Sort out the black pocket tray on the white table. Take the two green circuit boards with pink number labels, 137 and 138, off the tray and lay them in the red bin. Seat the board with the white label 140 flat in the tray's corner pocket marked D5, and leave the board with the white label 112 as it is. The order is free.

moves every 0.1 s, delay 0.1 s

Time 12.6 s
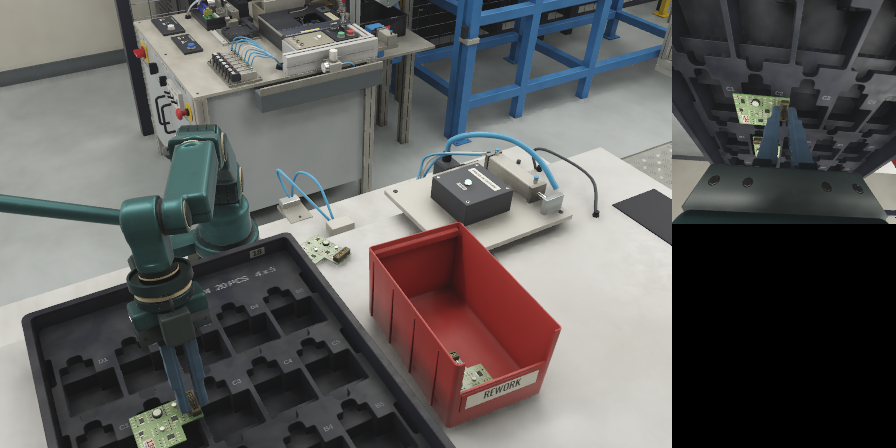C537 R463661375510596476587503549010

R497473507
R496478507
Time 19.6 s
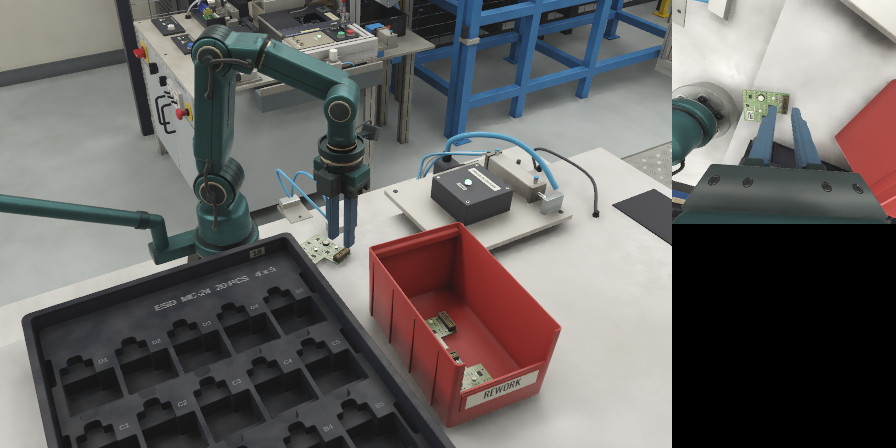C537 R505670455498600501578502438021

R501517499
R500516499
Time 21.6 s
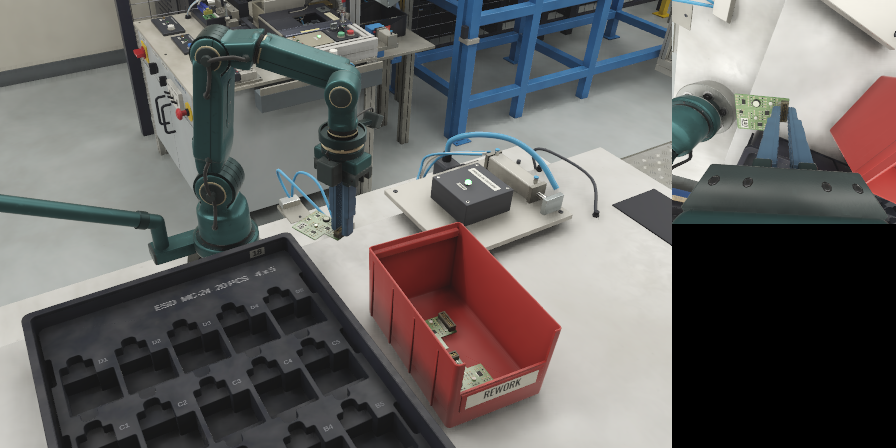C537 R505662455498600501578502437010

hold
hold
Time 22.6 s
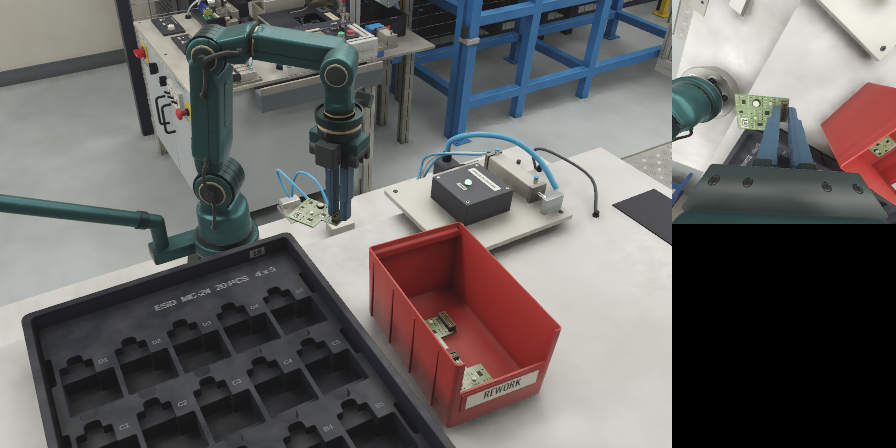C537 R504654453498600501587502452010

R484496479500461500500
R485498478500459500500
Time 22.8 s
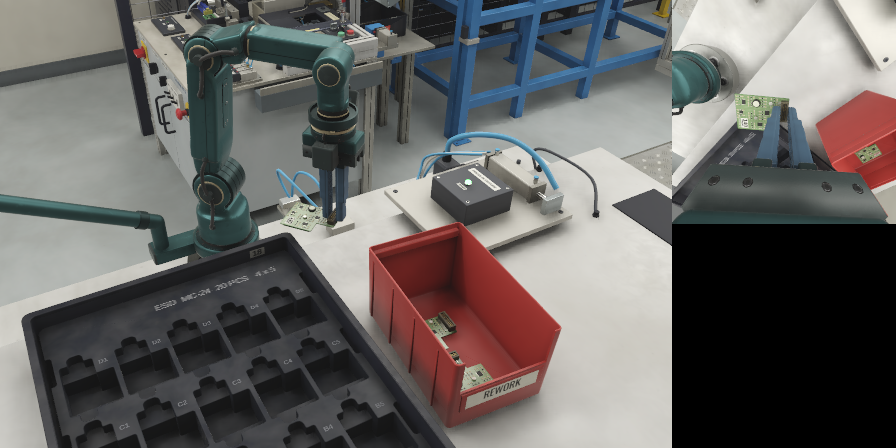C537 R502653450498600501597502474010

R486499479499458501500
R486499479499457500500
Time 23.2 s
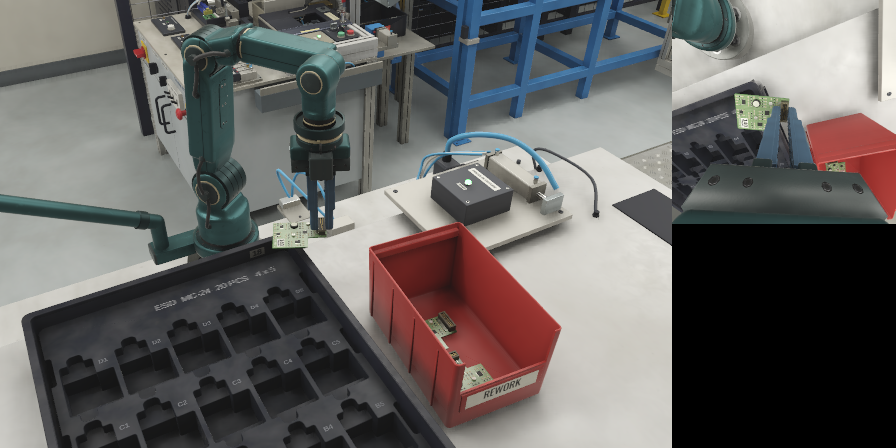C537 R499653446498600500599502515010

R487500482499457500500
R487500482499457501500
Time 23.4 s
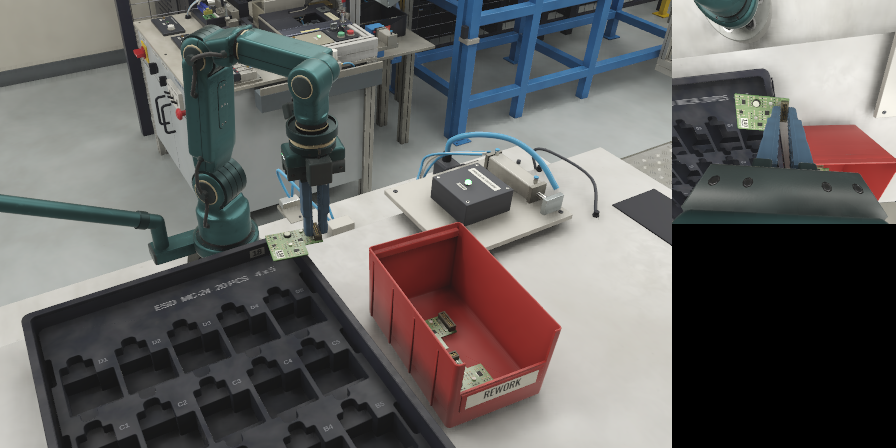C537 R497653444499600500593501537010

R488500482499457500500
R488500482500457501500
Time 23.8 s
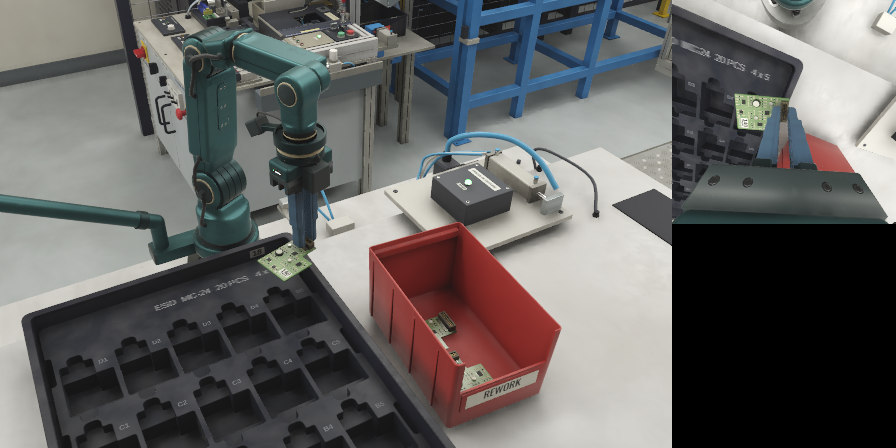C537 R493653440499600499561502579010

R486500481499457500500
R486501480499457500500
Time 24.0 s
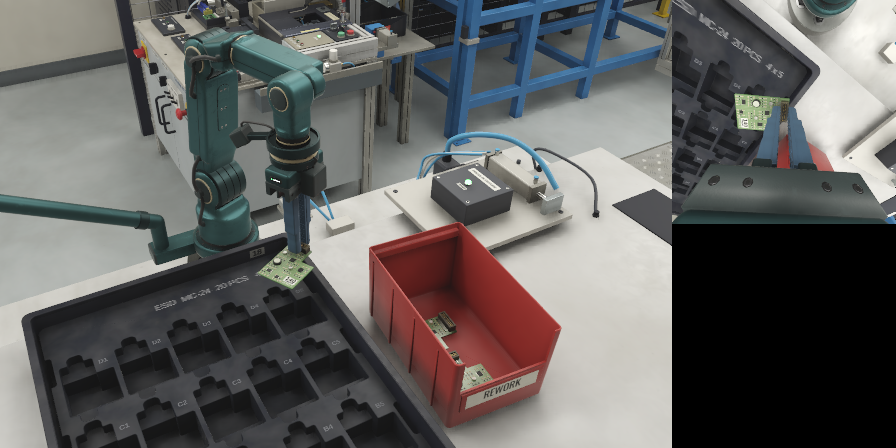C537 R491653438500600499546501589010

R486503480499456500500
R486505480499457500500
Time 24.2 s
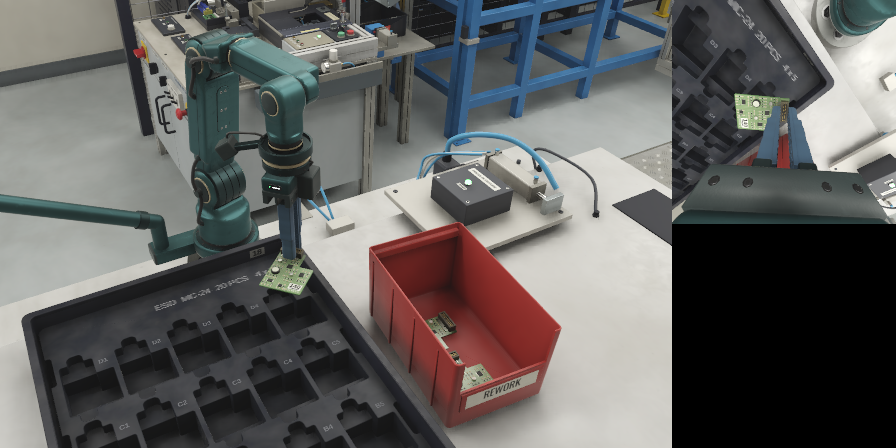C537 R488653436500600498524502597010

R487510482499457500500
R488515484499459501500
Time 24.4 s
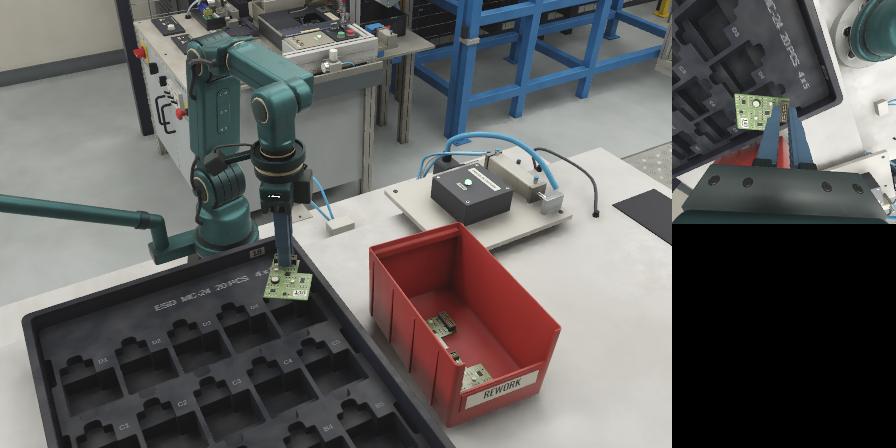C537 R485654433501600498501502600010

R492519489500463501500
R495521493500468500500
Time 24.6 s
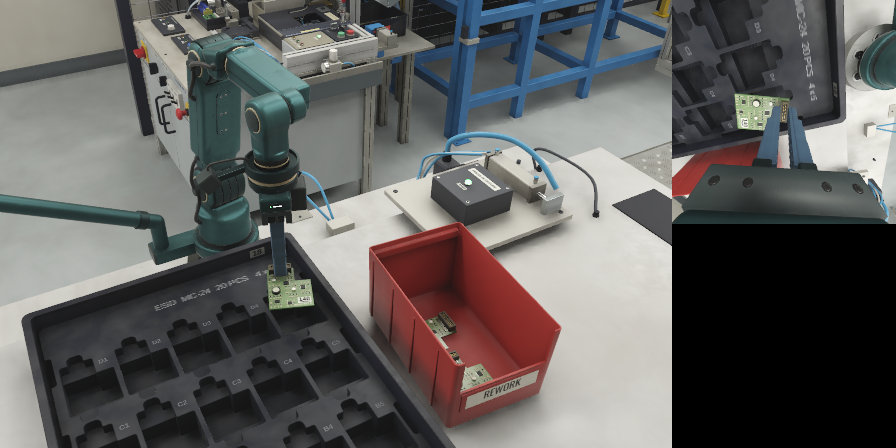C537 R481657431501600498474502596010

R498519497500475500500
R499516499499482500500
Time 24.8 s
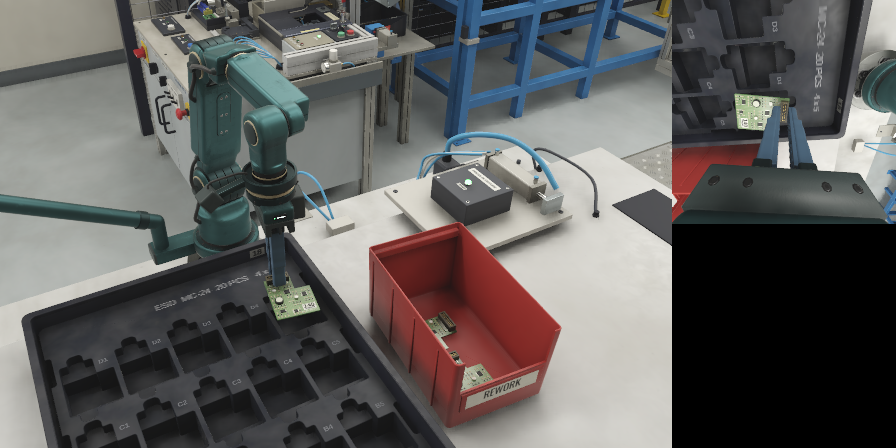C537 R480660430501600499459502591010

R499510500499489500500
R500505500
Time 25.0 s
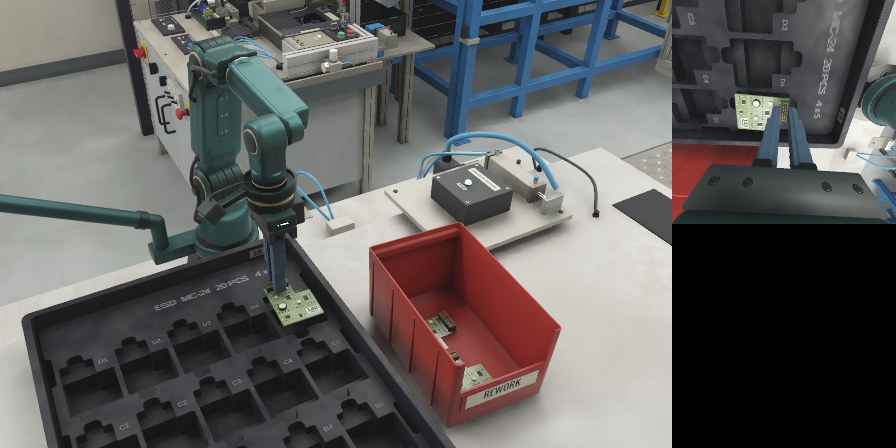C537 R480663430501600498452502588010

hold
hold
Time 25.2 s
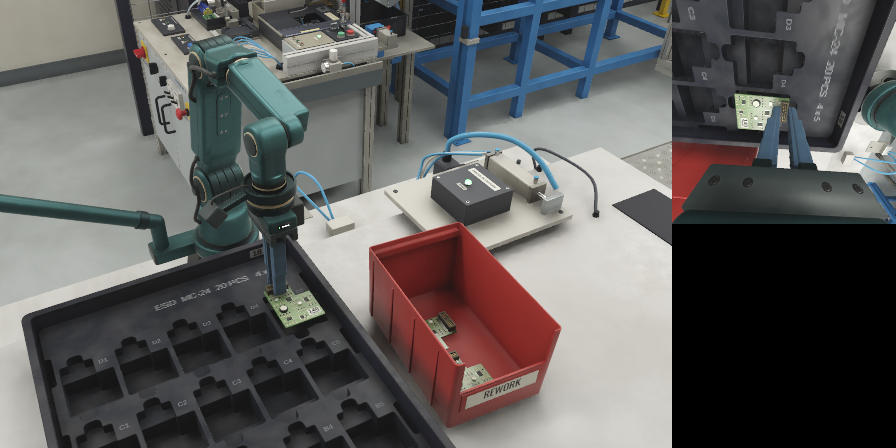C537 R480663430502600498450503587010

R500500500
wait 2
R500502500
R500505499501500500500
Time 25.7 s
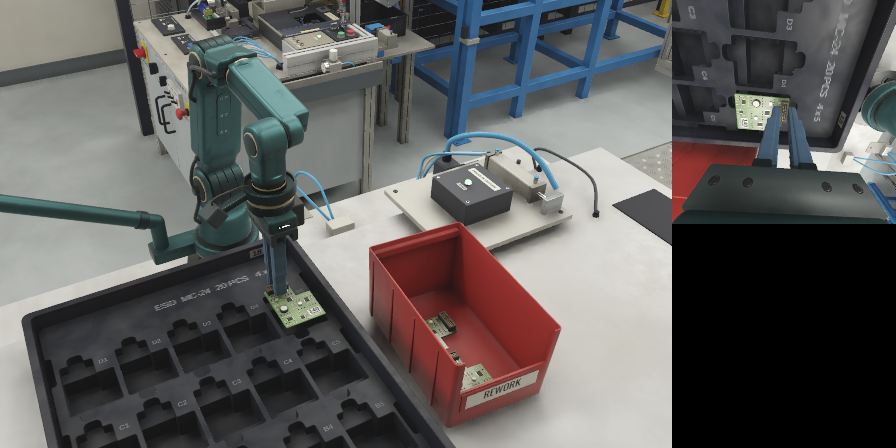C537 R480663430502600498450503587010

R500507499
R500507499
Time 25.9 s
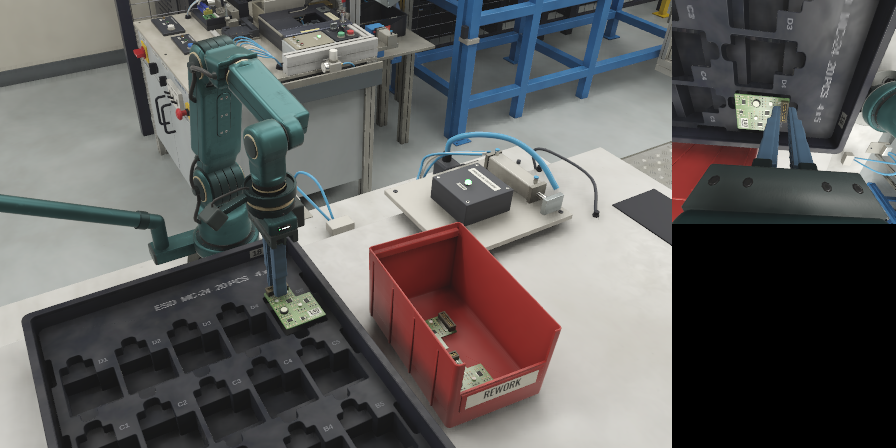C537 R480664430502600498450502587010

R500507500
R500507500
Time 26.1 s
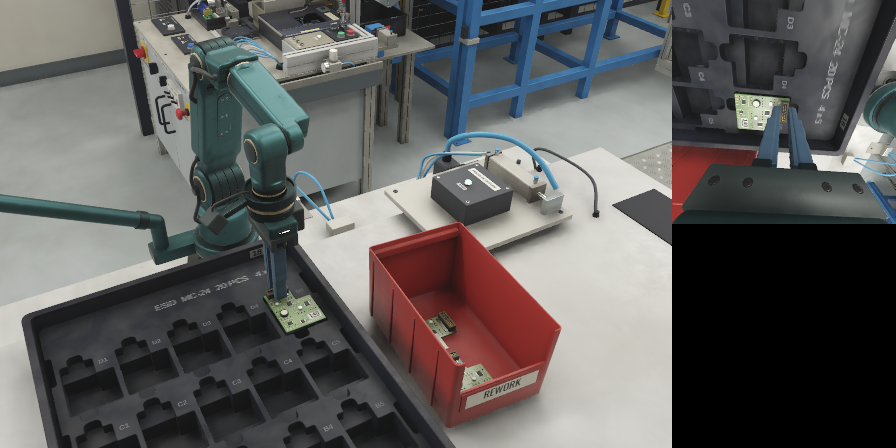C537 R480665430502600499450502587010

R500507500
R500507499
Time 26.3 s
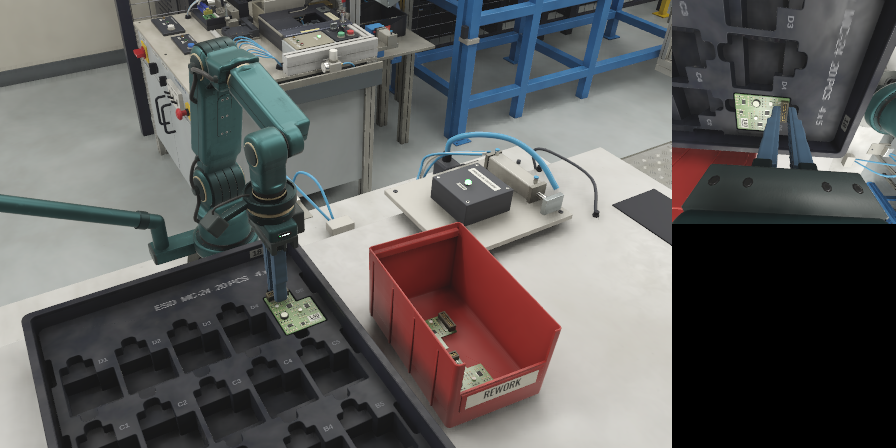C537 R480666430501600499450502587010

R500507500
R500506500
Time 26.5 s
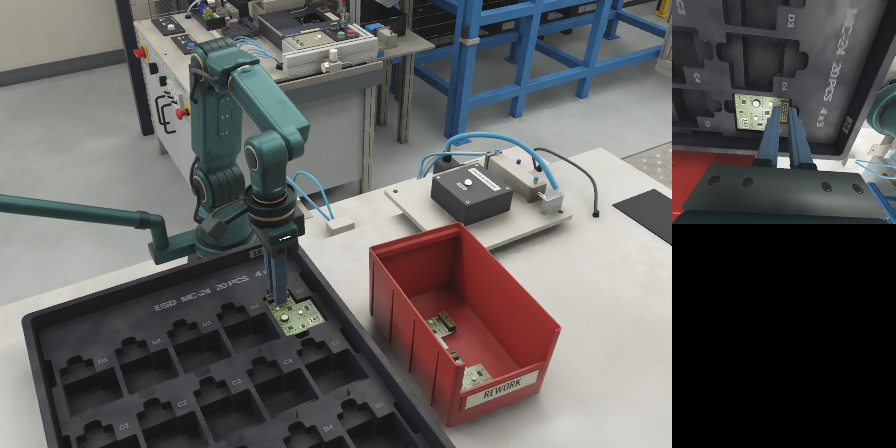C537 R480668430501600499450502587010

R500505500
R500500500
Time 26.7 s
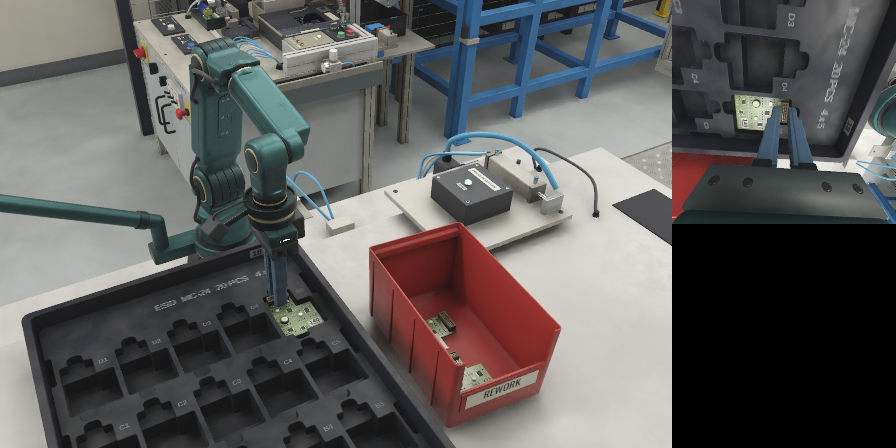C537 R480668430501600499450502587010

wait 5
R500500500500500500514
R500500500500500500505
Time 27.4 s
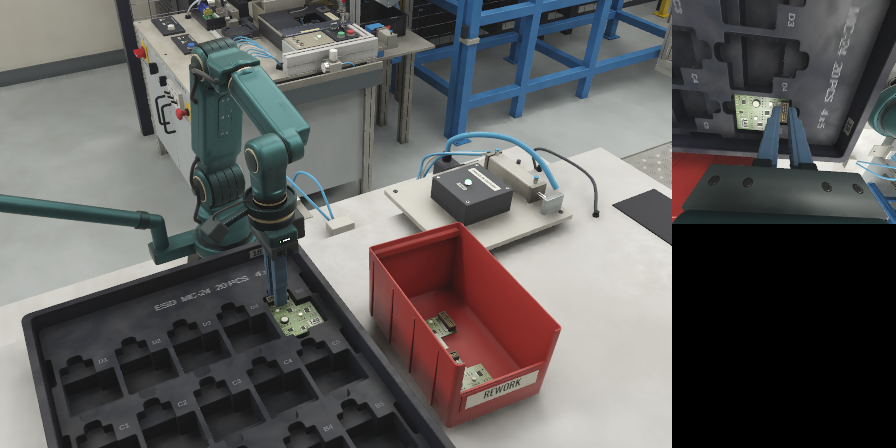C537 R480668430501600499450502587010

hold
hold
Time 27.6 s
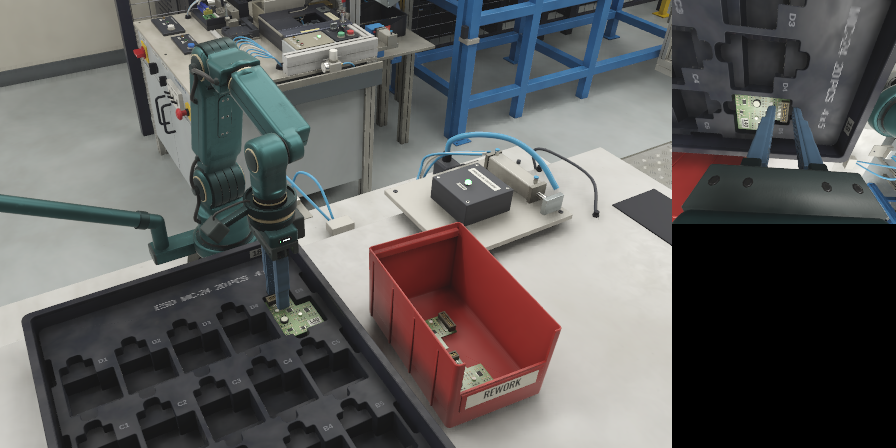C537 R480668430502600499450502587022

hold
R500496500
R500491500
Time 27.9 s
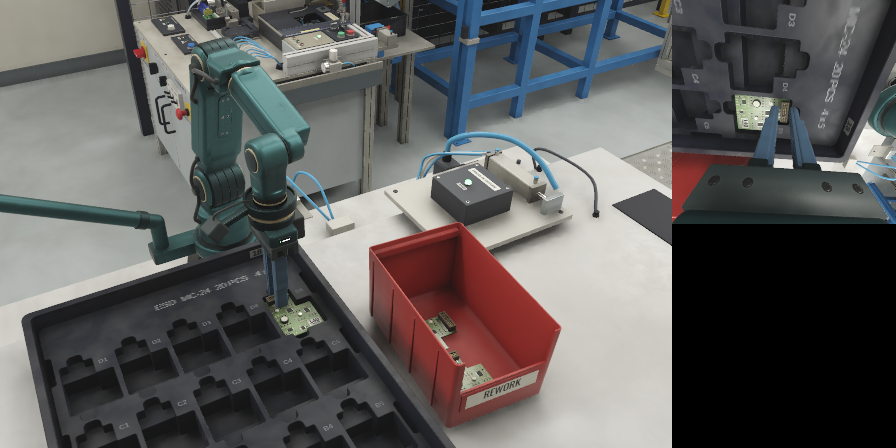C537 R480668430501600499450502587015

R500480501
R500469502
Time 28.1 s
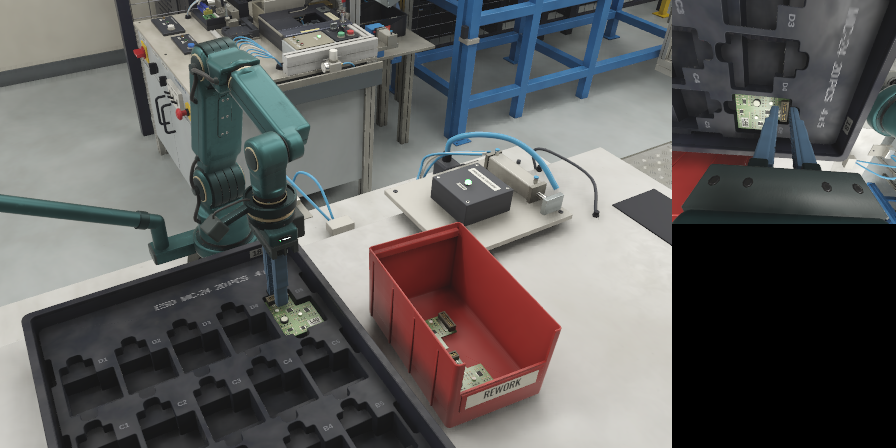C537 R480667430501600499450502587015

R498458504
R497450506500500500540
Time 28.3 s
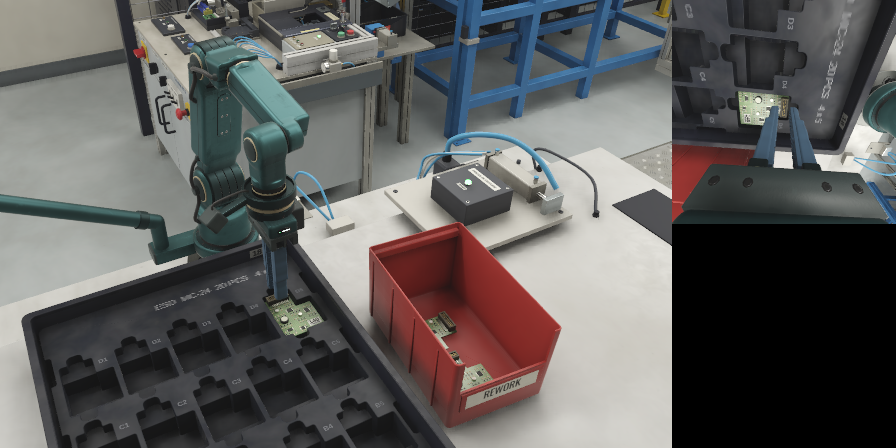C537 R480663430502600499450502587015

R496451507500500500540
R496460507500500500540
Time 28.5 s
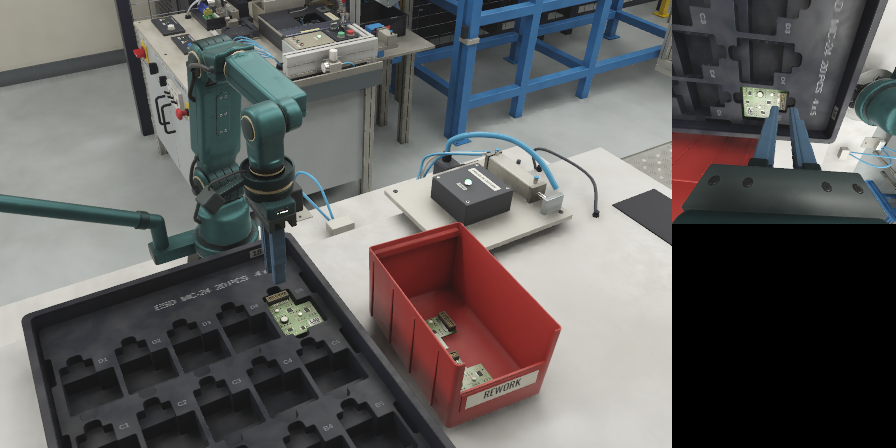C537 R479655431502600499450502587027

R497474505500500500525
R498486503
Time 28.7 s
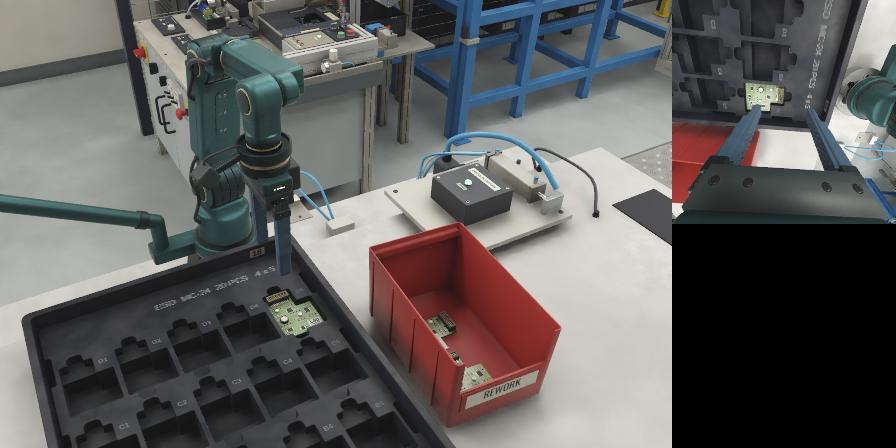C537 R479648432502600498450502587067

hold
R500498501
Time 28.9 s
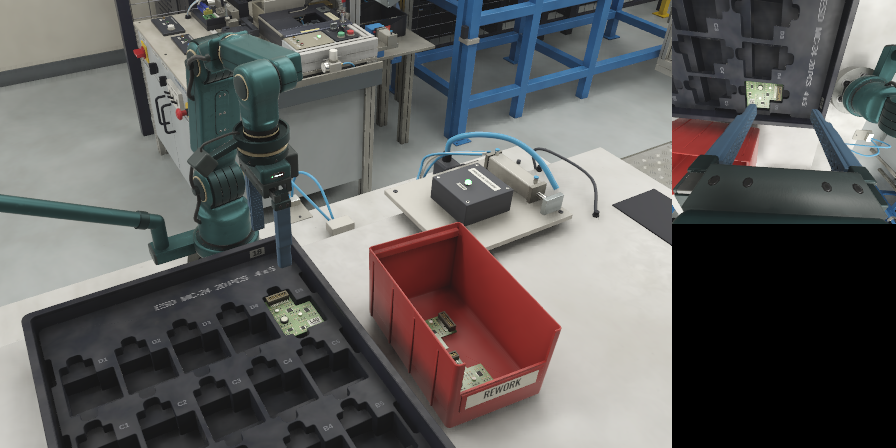C537 R478645433502600498450502587080

hold
hold
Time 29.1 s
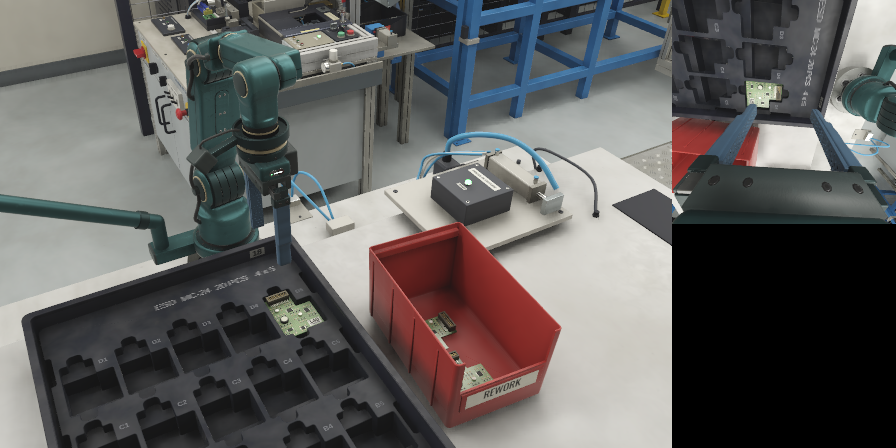C537 R478644433502600498450502587080

hold
hold
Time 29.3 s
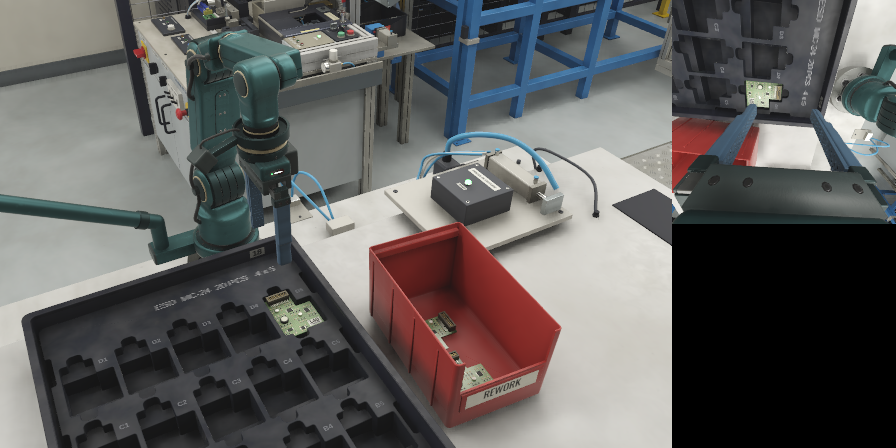C537 R478644433502600498450502587080

hold
hold
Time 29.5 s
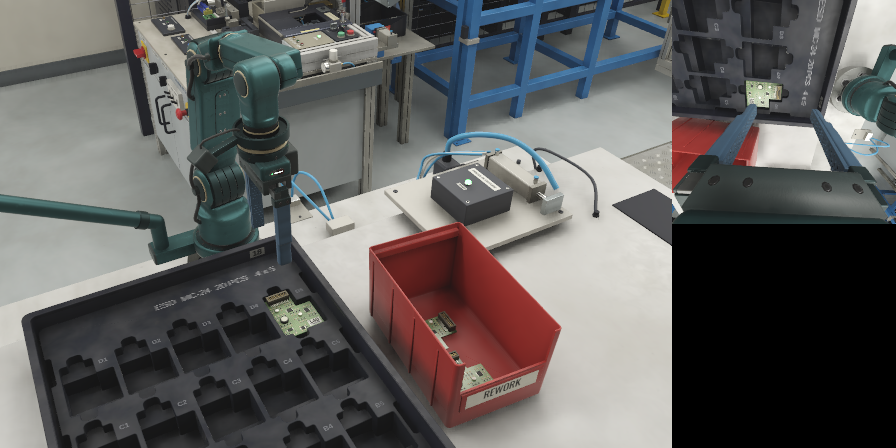C537 R478644433502600498450502587080

hold
hold
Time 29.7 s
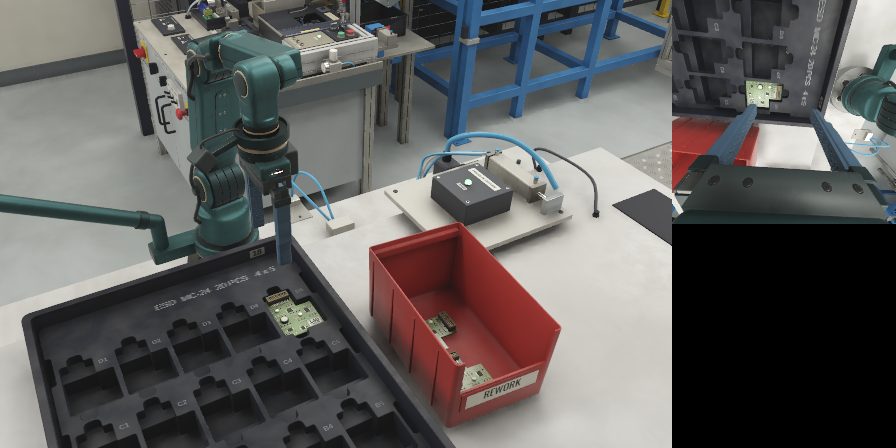C537 R478644433502600498450502587080

done
